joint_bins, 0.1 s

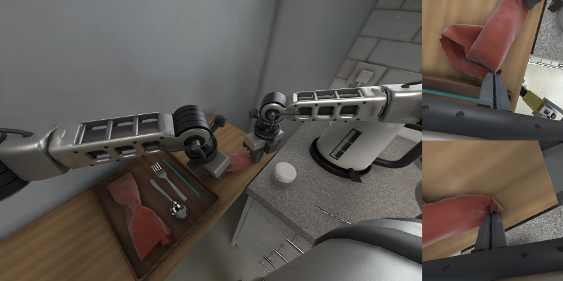R joints 84 70 -103 116 -100 75 -138, 369 -302 14, 0 0 -100, 10 -100 0, 2. L joints 80 2 -91 100 -109 76 33, 346 -132 66, 12 -26 -96, -92 -40 0, 2. Torso joints 476. Base. Head -22 45. Camera 115 -30 442, 66 -27 -71, -37 -93 0

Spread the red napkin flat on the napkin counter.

129 128 129 127 130 130 128 0 129 126 128 126 130 130 127 0 128 128 128 128 128 128
